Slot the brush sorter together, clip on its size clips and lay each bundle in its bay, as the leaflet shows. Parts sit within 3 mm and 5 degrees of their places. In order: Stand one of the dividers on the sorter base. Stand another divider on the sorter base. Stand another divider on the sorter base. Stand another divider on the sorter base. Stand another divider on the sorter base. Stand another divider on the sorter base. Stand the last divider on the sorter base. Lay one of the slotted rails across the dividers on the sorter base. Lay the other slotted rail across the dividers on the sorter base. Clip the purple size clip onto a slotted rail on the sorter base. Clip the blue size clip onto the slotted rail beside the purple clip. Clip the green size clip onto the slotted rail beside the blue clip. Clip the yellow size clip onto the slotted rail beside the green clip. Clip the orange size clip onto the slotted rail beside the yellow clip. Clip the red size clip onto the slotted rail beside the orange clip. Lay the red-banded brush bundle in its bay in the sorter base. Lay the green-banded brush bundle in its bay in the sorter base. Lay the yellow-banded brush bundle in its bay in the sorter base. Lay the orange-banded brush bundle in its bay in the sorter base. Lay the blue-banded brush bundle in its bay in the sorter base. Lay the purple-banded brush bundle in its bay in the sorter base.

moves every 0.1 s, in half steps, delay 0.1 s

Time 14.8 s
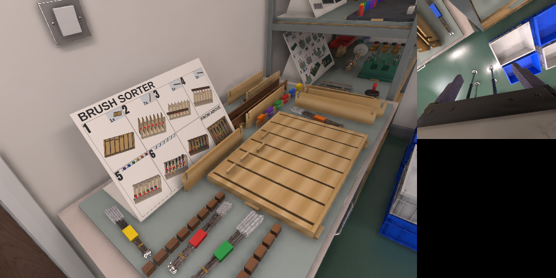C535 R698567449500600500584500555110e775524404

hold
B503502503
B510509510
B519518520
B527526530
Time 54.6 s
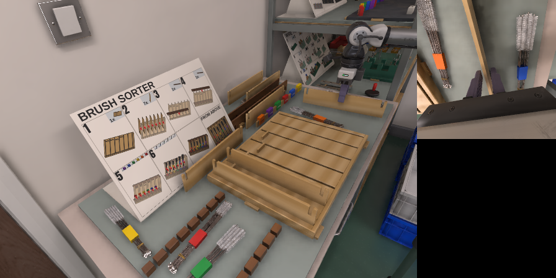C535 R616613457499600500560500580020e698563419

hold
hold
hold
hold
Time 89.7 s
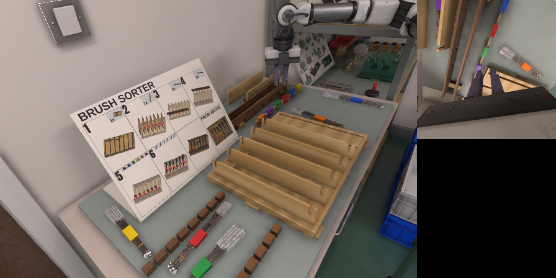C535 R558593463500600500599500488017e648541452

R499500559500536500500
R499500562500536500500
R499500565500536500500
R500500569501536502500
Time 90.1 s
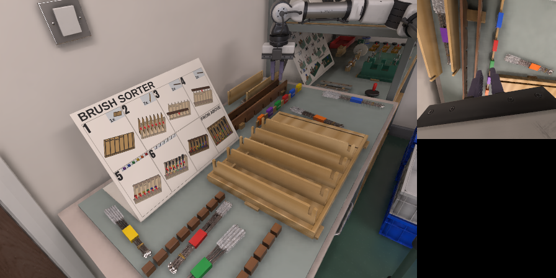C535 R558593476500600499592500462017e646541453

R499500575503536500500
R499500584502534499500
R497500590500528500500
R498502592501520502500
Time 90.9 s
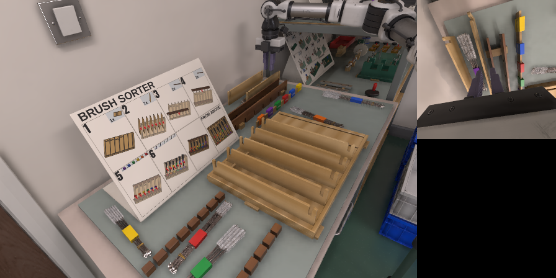C535 R558596509500600500575500434017e631543455

R499534511
R500524503
R500512500500500500500
R500504500
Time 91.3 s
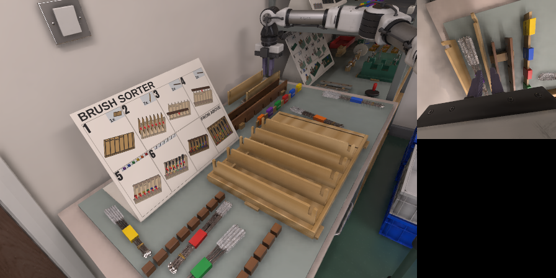C535 R558603511500600500575500434017e629547456

hold
hold
R501512502
R501524502
R501532502
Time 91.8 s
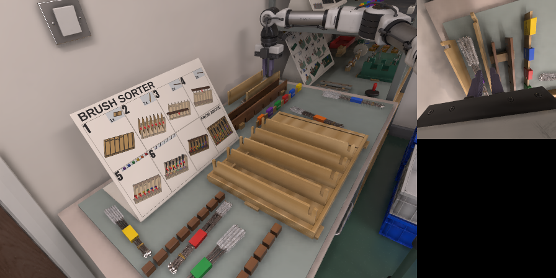C535 R558604512500600500575500434017e629547456

R500534500
R500530500
R500522500
R500512500
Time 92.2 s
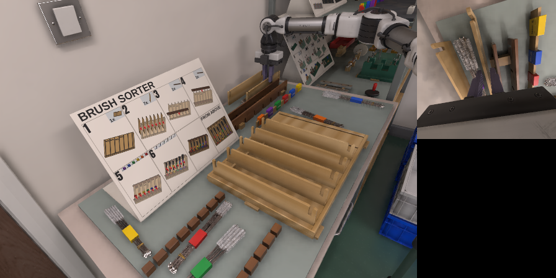C535 R558610512500600500575500434017e629551456

hold
hold
R500500500500500500483
hold
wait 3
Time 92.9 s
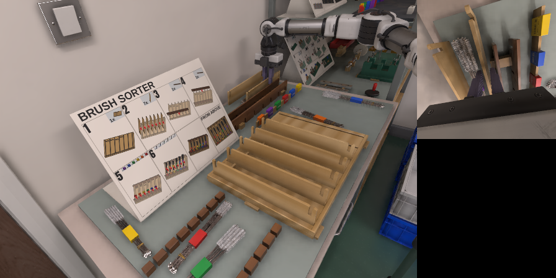C535 R558612512500600500575500434017e629551456

hold
hold
hold
R500484500
R500468500
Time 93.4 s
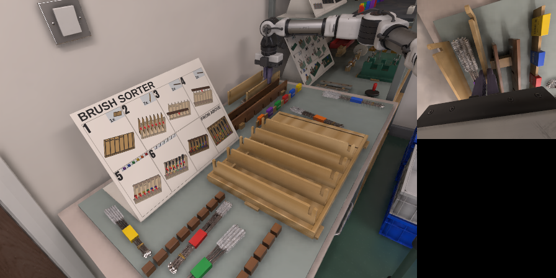C535 R558612512500600500575500434005e629551456

R501452502
R501442502
R500432500
R499428496
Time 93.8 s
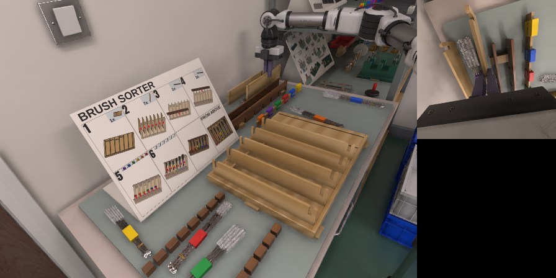C535 R558603512500600500575500434005e629547456

R502432472
R505444445500496500500
R508466427500484500500
R508488418500472500500
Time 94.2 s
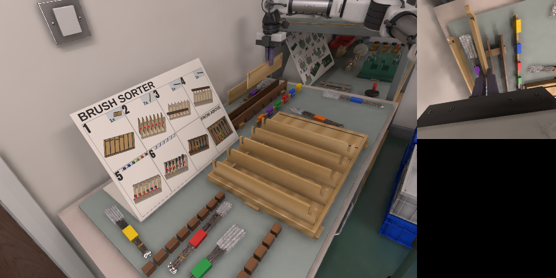C535 R558589506500600501576501435005e633539455

R508500421500466500500
R507502430497464500500
R506500437497462500500
R504502441500462500500
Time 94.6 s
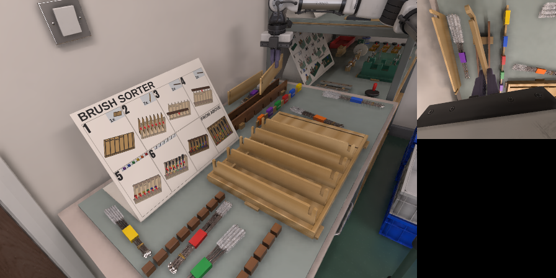C535 R560587490500600501589501454005e643538453

R504502444500464500500
R505502445499464498500
R505500448499464498500
R503500449500464500500
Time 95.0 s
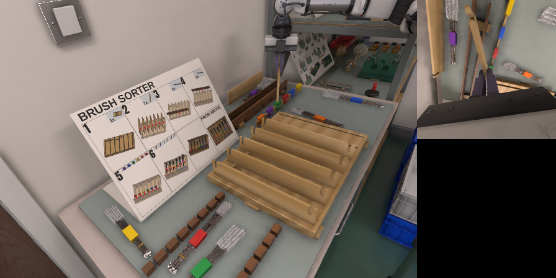C535 R561588478500600501598500480005e648538452

R505500451500466500500
R508500451500466500500
R505500451500464500500
R505500451500464500500e510512499
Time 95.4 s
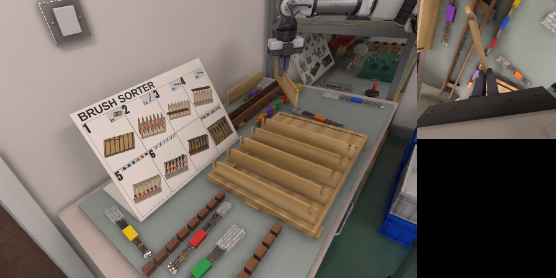C535 R562588467500600502600500506005e651539451

R503500449499464498500
R503500449499464498500
R505500448500464500500
R506500447500464500500
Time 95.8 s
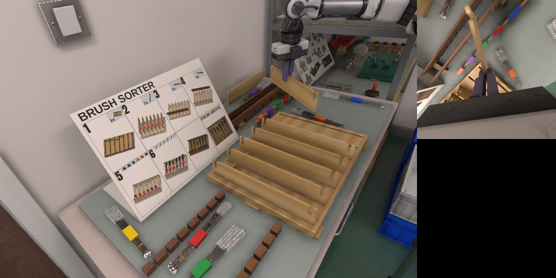C535 R563588456500600502595500532005e653540451

R505500445500464500500
R505500442500466500500
R506500437500466500500
R507500432500466500500
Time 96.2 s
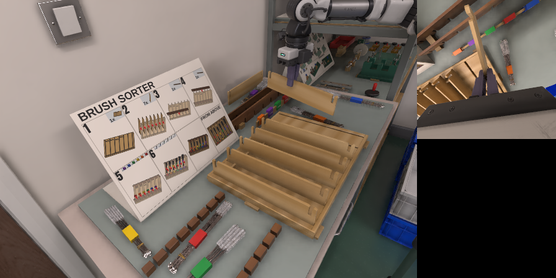C535 R564588444499600502583500556005e654541451

R508500421499468498500
R507502414499472498500
R508512418500484500500
R507526432
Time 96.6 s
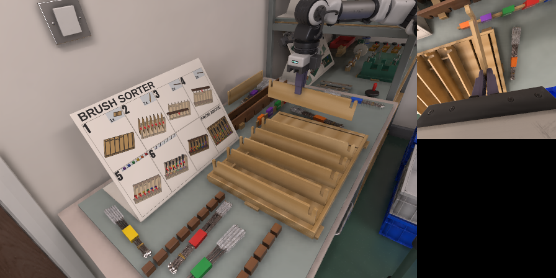C535 R566588428499600502568499574005e653541451

R504542459
R498552483
R499550496
R502540499
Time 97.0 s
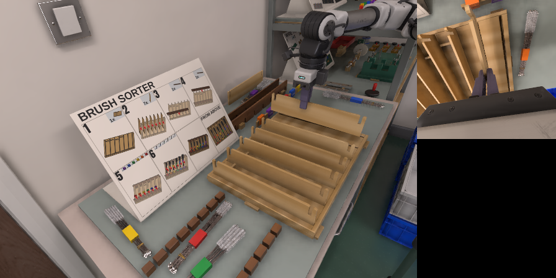C535 R567596418498600502566499575005e651544452

R500528500
R500520500
hold
R500502500
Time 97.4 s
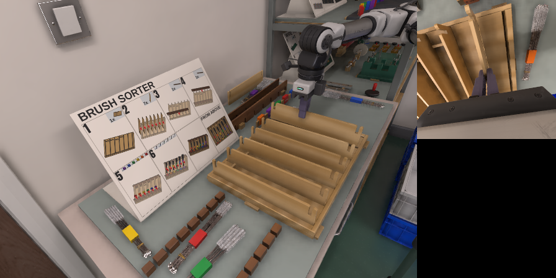C535 R567603418498600502566500575005e651548453

hold
hold
R498502501
R498506501499498498500
R498508501
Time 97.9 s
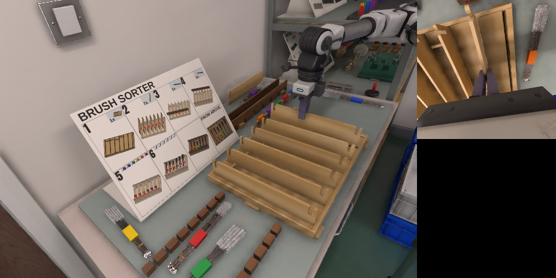C535 R566604418498600502566500575005e651548453

R500508500
R502506499
hold
R503502497
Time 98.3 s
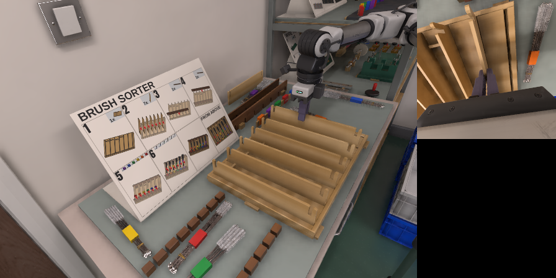C535 R566605418499600501565500576005e650549453

R503502497
R505502496
hold
R503502497
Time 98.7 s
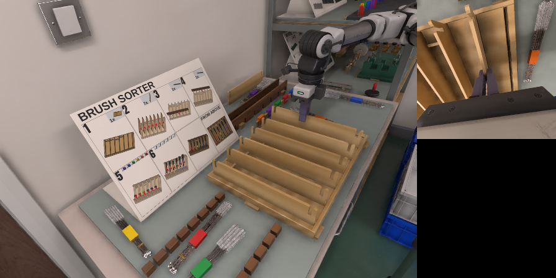C535 R567606418499600502566500576005e651549453

R503504497499500498500
R502504499
R502506499497500497500
R502508499
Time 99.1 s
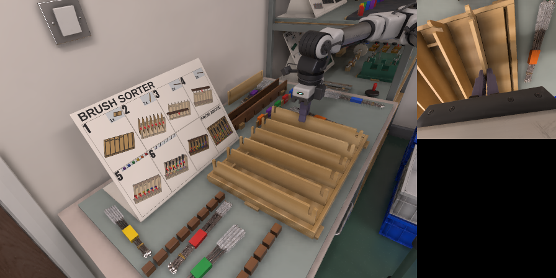C535 R567606418499600501566500575005e651549453

R502508499
R502508499
R502508499
R500510500
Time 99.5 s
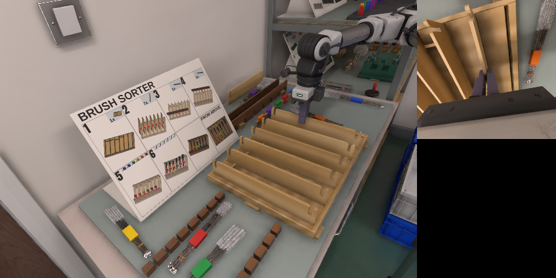C535 R567608418500600500566500575005e650550453

R500508500
R500506500
R500506500
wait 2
R500506500499500498515
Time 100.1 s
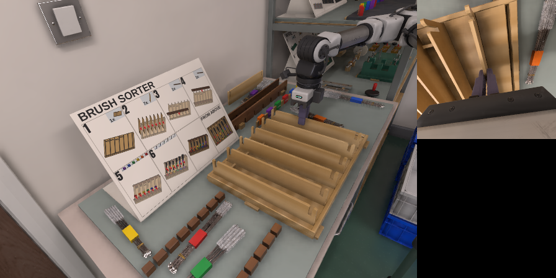C535 R567609418500600500566500575005e650550453

hold
hold
hold
hold
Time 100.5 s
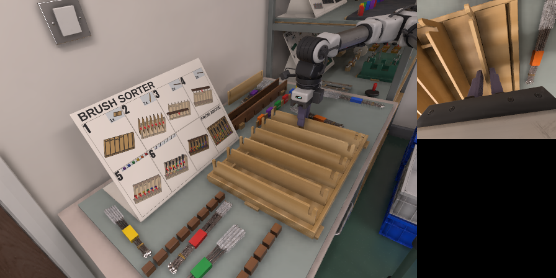C535 R567610418501600500566500575020e650551453

hold
hold
hold
R502480499
R500456500
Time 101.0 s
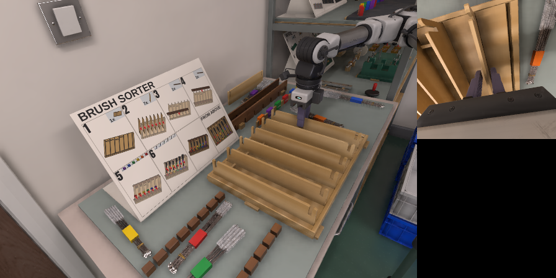C535 R567610418501600500566500575020e650551453

R500438503
R495434512
R487446540500508500500
R477464568500518500500
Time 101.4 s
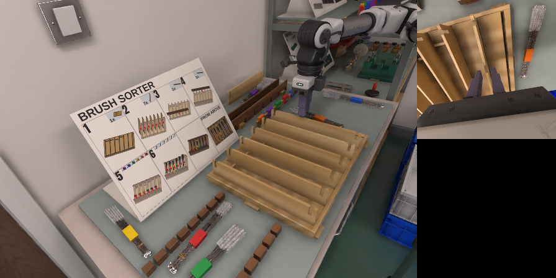C535 R567598419501600500566500575020e650545452

R475484575500528500500
R477496571500534500500
R479500564501536502500
R481500557501536502500
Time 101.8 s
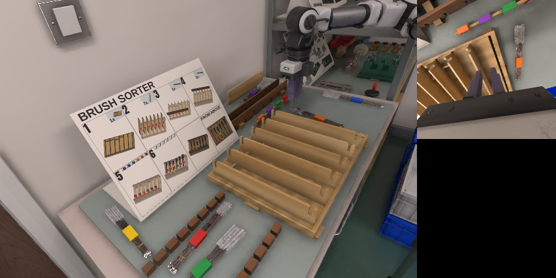C535 R561593435501600499581500559020e649542452

R482500553500538500500
R484500551500538500500
R484500549501538502500
R484500549503538500503
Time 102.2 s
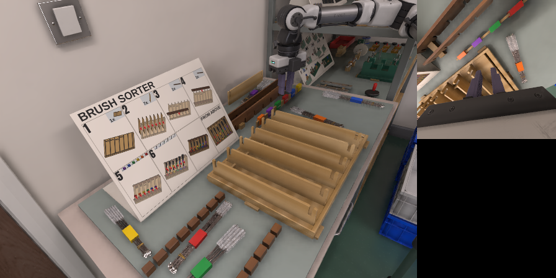C535 R558593445500600499593500538020e648542453

R484500546502536499500
R484500546500536500500
R486500544500538500500
R486500544501538502495
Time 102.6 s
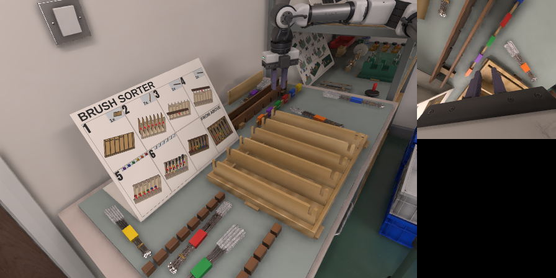C535 R554593455500600499599500511023e645541453

R484502546501536502500
R483502547500536500500
R483500547500538500505
R484500549501538502500
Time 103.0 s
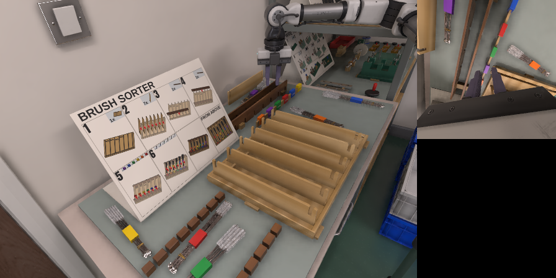C535 R551594466500600499598500480023e639540454

R484498551501536502500
R482498553502536499507
R481500557502538499500
R480502562501536502500
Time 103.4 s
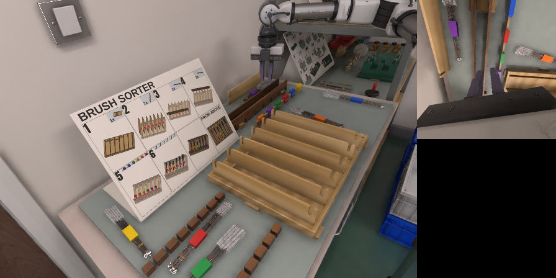C535 R548593476500600500590500457018e635539454

R475500575501534502500
R472500586500528500500
R468500591500516500500
R468502594
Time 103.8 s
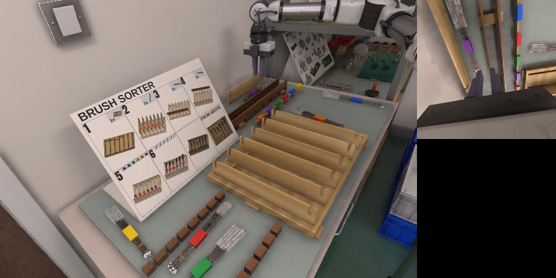C535 R542593492500600499577500436017e625540455

R470508587503500500500
R474518573
R483532550
R491540529
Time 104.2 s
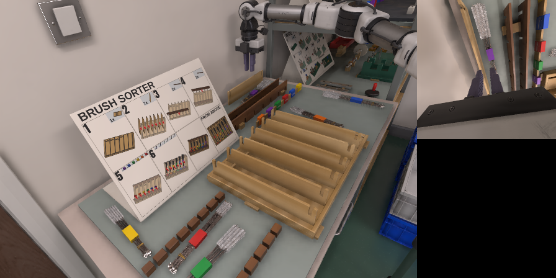C535 R536595510500600499575500434017e607543454

R496536514
R497528503
hold
R500504500
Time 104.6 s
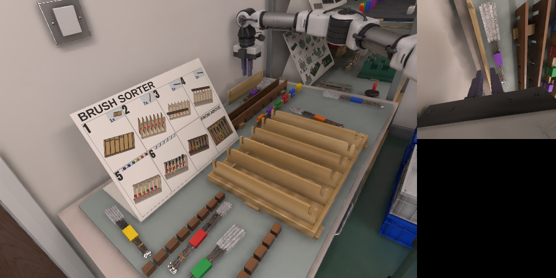C535 R535602513500600500575500434017e602547453

hold
hold
R498512501
R497522500
R497532500
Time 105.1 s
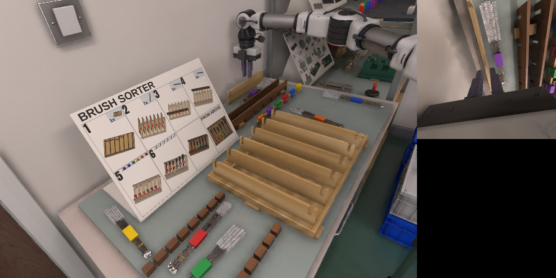C535 R535604513500600500575500434017e603548453

R498534501
R498530501
R500522500
R500512500
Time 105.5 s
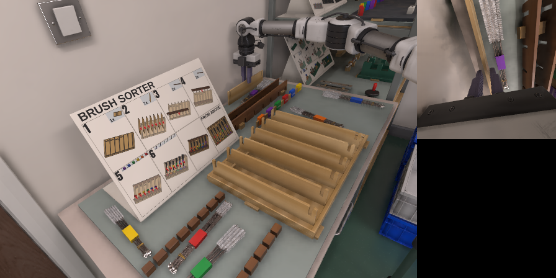C535 R534610514500600500575500434017e602551453

hold
hold
R500500500500500500484
hold
hold
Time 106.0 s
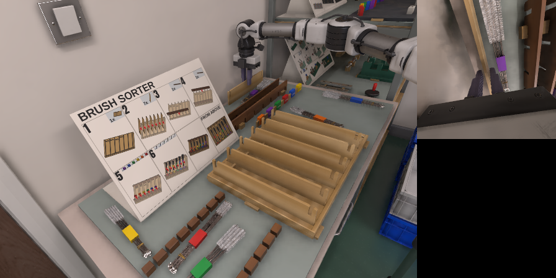C535 R534612514500600500575500434017e602552453

hold
hold
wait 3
R499482498
R499464498
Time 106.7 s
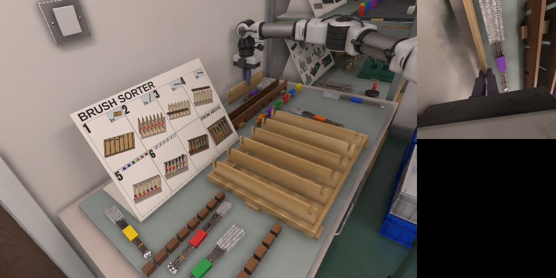C535 R534612514500600500575500434005e602552453

R500448500
R500440500
R502428496
R508424488
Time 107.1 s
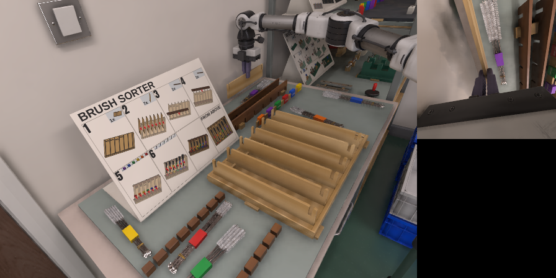C535 R534602513500600500575500434005e602547453

R522444462500494500500
R537472433500486500500
R545492424500476500500
R540498425497468500500
